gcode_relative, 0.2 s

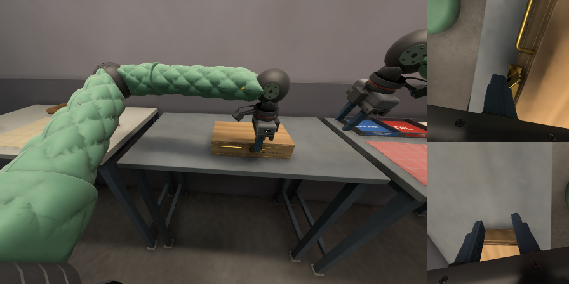R 677 -276 162, 24 14 -96, -95 -18 -26, 40. L 572 -14 78, 6 1 -100, 98 19 6, 0. Head 16 34. Camera 146 22 377, 79 23 -57, 28 -96 0

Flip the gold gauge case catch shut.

T2 G91 G1 X3.3 Y-1.3 Z-0.5 A0.1 B0.1 C0.0 S0.6
